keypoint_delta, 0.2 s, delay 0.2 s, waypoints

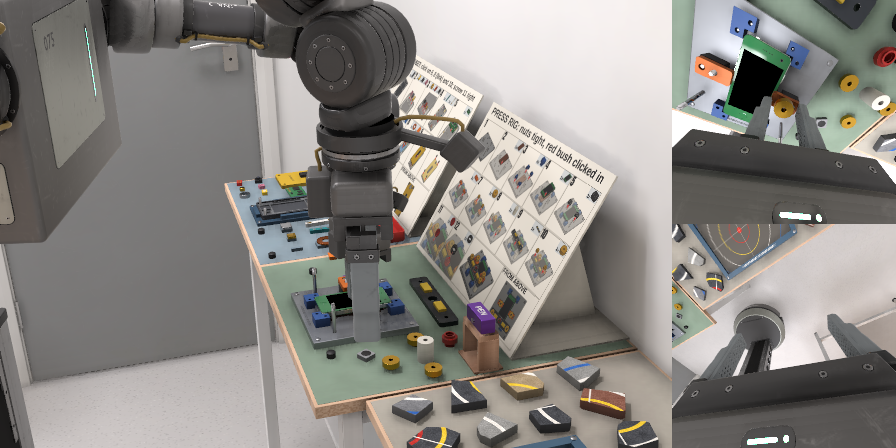R 9 357 693, 0 100 0, -2 0 -100, 110. L 8 641 1237, 0 100 -1, 47 -1 -88, 34. Base. Camera 699, -2 39 92, 100 5 0

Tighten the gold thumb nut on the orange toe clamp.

R499499500 L500499500527501539472500461 B500500500
